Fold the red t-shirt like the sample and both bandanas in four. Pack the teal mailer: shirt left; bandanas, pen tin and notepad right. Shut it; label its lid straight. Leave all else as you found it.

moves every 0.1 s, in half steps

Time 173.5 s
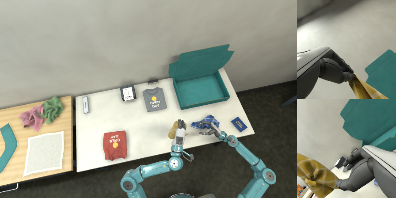C565 R576793330401501488488500599040t515519624i521574625m504574626e671806255 L536733323512547587494588453000t515461626i521451625m504452626e463760249

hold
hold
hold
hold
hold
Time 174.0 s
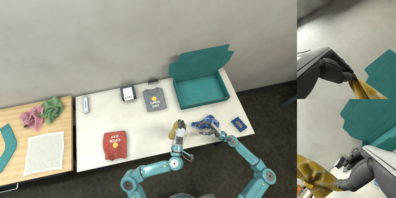C565 R576793330401501488488500599040t515519624i521574625m504574626e671806255 L536733323512547587494588453000t515461626i521451625m504452626e463760249

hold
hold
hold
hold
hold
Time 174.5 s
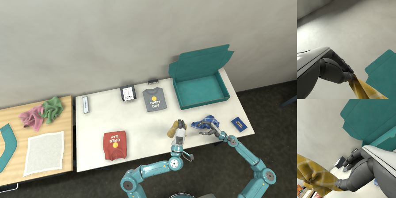C565 R576793330401501488488500599040t515519624i521574625m504574626e671806255 L536733323512547587494588453000t515461626i521451625m504452626e463760249

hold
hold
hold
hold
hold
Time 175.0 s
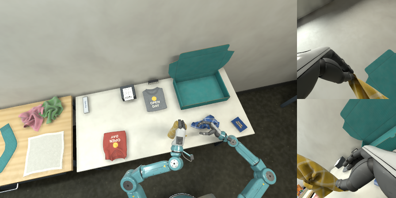C565 R576793330401501488488500599040t515519624i521574625m504574626e671806255 L536733323512547587494588453000t515461626i521451625m504452626e463760249

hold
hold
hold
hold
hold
